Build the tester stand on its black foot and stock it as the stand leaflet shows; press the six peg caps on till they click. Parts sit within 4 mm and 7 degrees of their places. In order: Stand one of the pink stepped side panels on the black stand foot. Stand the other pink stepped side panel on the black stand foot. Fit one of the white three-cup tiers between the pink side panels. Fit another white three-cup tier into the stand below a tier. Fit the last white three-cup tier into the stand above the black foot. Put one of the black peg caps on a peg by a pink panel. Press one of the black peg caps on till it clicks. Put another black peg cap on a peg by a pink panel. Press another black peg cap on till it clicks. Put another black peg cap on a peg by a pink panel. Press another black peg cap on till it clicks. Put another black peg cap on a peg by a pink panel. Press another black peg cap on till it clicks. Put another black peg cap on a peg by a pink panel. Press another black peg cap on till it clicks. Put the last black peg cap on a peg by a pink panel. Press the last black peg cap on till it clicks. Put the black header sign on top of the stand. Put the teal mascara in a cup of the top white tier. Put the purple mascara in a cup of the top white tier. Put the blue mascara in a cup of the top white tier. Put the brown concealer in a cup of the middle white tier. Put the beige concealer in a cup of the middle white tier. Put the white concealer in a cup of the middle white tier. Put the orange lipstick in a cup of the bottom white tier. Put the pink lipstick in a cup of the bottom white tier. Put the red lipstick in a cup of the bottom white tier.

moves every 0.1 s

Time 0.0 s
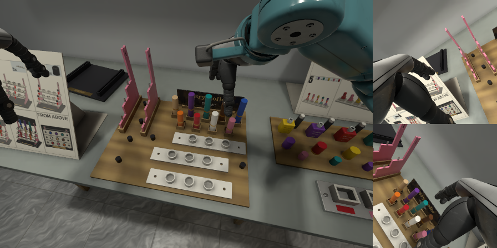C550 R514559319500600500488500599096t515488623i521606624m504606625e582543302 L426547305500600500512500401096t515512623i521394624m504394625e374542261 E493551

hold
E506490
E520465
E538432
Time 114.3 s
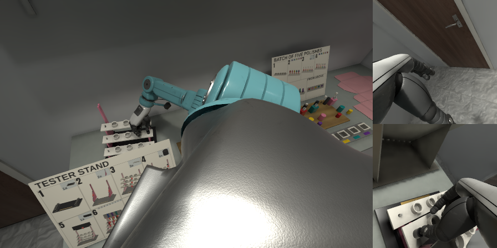C549 R446653368500600501424501435016t514525625i515567626m506544574e511589339 L376548206500600500595500467096t515512623i521394624m504394625e404548143 E429550

R522481495500497502500t500500499
R536489489501494503500t501501499
R546500485502493503500
R552508483502492503500t501501500
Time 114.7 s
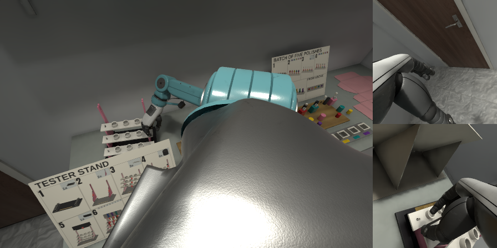C549 R462650364496600503429500429015t515526624i515567626m506544574e527588338 L376548206500600500594500467096t515512623i521394624m504394625e404548144 E429550

R555510482502492503500
R556510481501492503500
R556509482501492502500
R554509481502492502500
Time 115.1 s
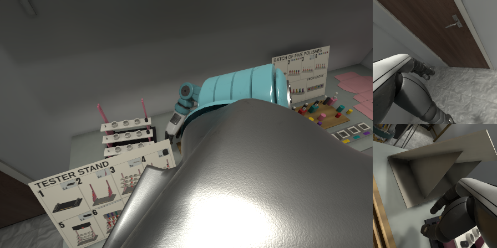C549 R485654356492600505438499421014t515526624i515567626m506544574e548586330 L376548206500600500595500467096t515512623i521394624m504394625e404548144 E429550

R553509480502492503500
R553509480502492503500
R553510482502492502500
R553511485502492502500
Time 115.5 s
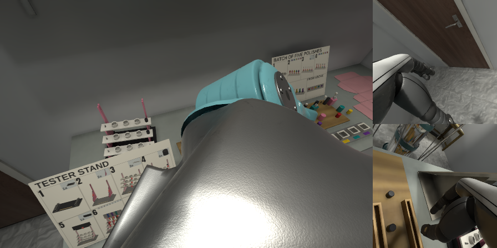C549 R507658348486599507448499415014t515526624i515567626m506544574e562583319 L376548206500600500595500467096t515512623i521394624m504394625e404548144 E429550

R553513487502492502500
R552516486502492502500
R548518484502493502500
R535518488501495502500
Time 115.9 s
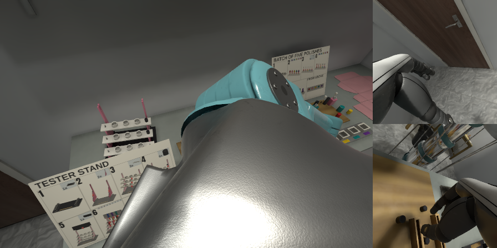C549 R528664342482598508457500410014t515526624i515567626m506544574e570580310 L376548206500600500595500467096t515512623i521394624m504394625e404548144 E429550

R520517494
R507511498500499500500
hold
hold
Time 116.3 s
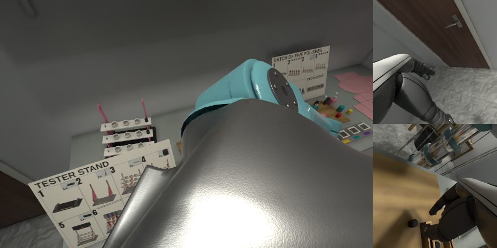C549 R531668341481598508458500409014t515526624i515567626m506544574e570581308 L376548206500600500595500467096t515512623i521394624m504394625e404548144 E429550

hold
R500506501
R501513502
R500520502
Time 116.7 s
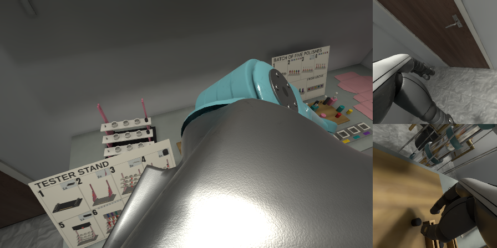C549 R531671342481598508458500409014t515526624i515567626m506544574e568582309 L376548206500600500595500467096t515512623i521394624m504394625e404548144 E429550

R500524501
R500521500501499500500
R500514500
R501507500
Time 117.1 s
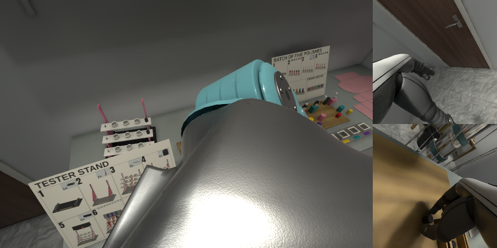C549 R531679342481598509459500409014t515526624i515567626m506544574e564587311 L376548206500600500595500467096t515512623i521394624m504394625e404548144 E429550

hold
R500500500
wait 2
Rt500505500i500494500
hold
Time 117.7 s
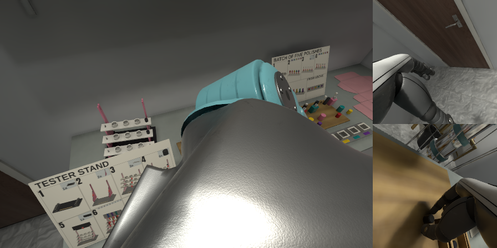C549 R531679342481598509459500409013t515527624i515566626m506544574e563587311 L376548206500600500595500467096t515512623i521394624m504394625e404548144 E429550

Ri500493500
Rt500504500i501493500
Rt500504500i501493500
Rt500501500i501497499
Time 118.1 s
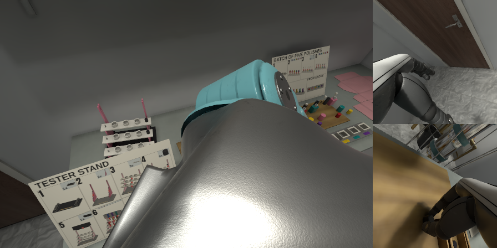C549 R531679342481598509459500409005t515531625i516559627m506544574e563587311 L376548206500600500595500467096t515512623i521394624m504394625e404548144 E429550

Rt500504498i501494497m500500499
Rt500509497i501491496m500500497
Rt501511496i501490496
Rt501511497m500500497
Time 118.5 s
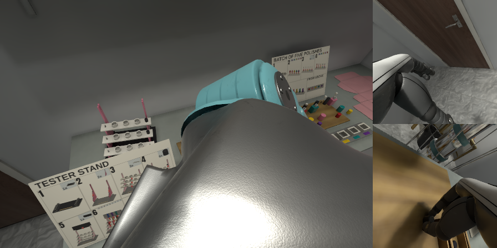C549 R531679342481598509459500409004t515531624i516557625m506544572e563587311 L376548206500600500595500467096t515512623i521394624m504394625e404548144 E429550

Rm500500497
Rm500500497
Rm500500497
hold
Rm500500497
R500499500
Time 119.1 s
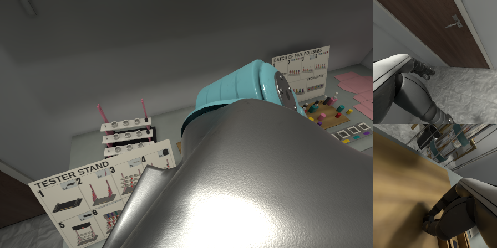C549 R531679342481598509459500409004t515532624i516557625m506544567e563587311 L376548206500600500595500467096t515512623i521394624m504394625e404548144 E429550

R499493500
R498486500m500500497
R494478502500501500500
R487474504500503500500
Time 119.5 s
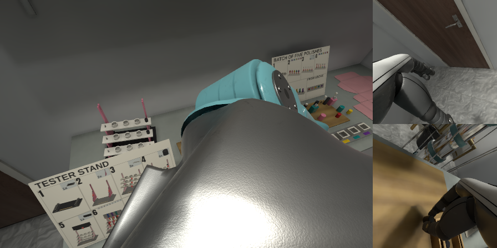C549 R530674342481598509459500409004t515532624i516557625m506544564e566584310 L376548206500600500595500467096t515512623i521394624m504394625e404548144 E429550

R478476505500504500500
R469480506500505500500
R460484508500506500500
R453487510500507500500
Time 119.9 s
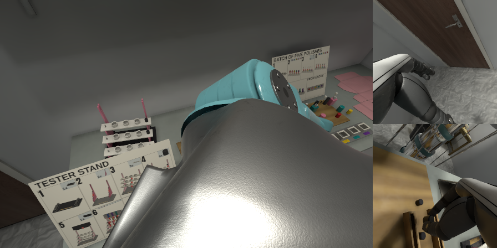C549 R518665345482598511452501412004t515532624i516557625m506544563e566583311 L376548206500600500595500467096t515512623i521394624m504394625e404548144 E429550

R449490512499508501500
R448492513500509501500
R449493513500509500500
R450493513500509500500
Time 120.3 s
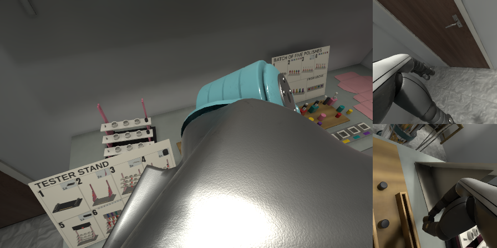C549 R496661350484598512442501419004t515532624i516557625m506544563e558588317 L376548206500600500595500467096t515512623i521394624m504394625e404548144 E429550

R449493512500508501500
R448493511500508501500
R447494510500509501500
R447496511500509500500
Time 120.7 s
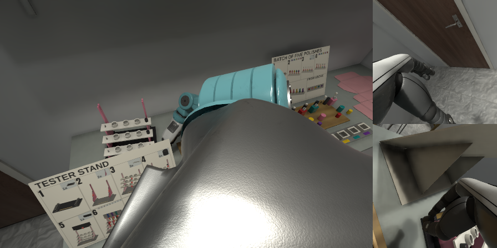C549 R474659355485598514432500427004t515532624i516557625m506544563e546592324 L376548206500600500595500467096t515512623i521394624m504394625e404548144 E429550

R448499511500509500500
R451502511501508501500
R464507508501506501500
R479509505
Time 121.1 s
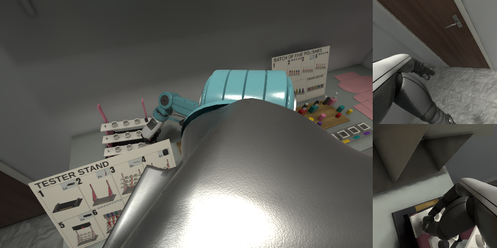C549 R455659360487598516424500435004t515532624i516557625m506544563e531596328 L376548206500600500595500467096t515512623i521394624m504394625e404548144 E429550

R491507502500501500500
hold
hold
hold
R499503501
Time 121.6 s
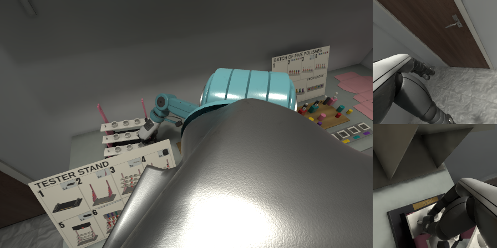C549 R452661360487598516424500435004t515532624i516557625m506544563e528597328 L376548206500600500595500467096t515512623i521394624m504394625e404548144 E429550

R499505502
R499505501
R499505500t502510497i501491497m500501499
R500506500
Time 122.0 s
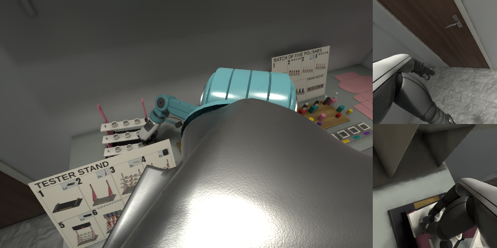C549 R452663361487598516424500435004t516532624i516557625m506544563e527597328 L376548206500600500595500467096t515512623i521394624m504394625e404548144 E429550

R500507500
R500508500
R500507500
R500504500
